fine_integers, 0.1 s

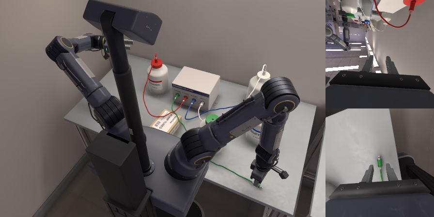R 197 -442 49, 0 -4 -100, -98 19 0, 36. L 457 352 389, 27 -96 -2, 96 27 0, 36. Base. Camera -481 -414 1176, 57 37 -73, 48 -88 -7
19668,-44224,4922,19842,-23994,419,3589,45716,35237,38934,10179,13435,-9907,3619,0,0,0

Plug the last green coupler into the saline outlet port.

19586,-44234,4833,19843,-23994,420,3589,45674,35259,38930,10183,13417,-9918,3619,-3,2,-1
